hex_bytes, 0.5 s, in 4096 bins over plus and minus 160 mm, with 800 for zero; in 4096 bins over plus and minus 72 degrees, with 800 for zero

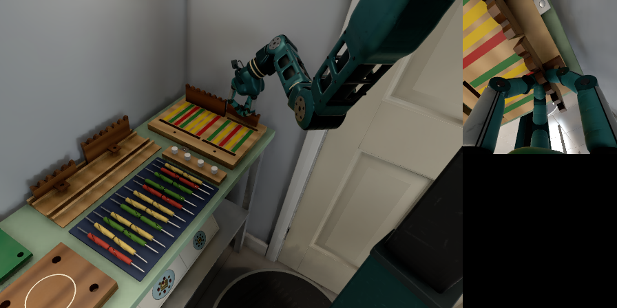R 94 576 838, -4 99 12, 100 4 -2, 3, tips 0 -6 150, 15 9 152, -6 3 150. Base. Camera 653, 7 67 74, 99 -10 0

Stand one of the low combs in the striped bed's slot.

7EA7FB888800800800DE6800800800800800800800800800800800800
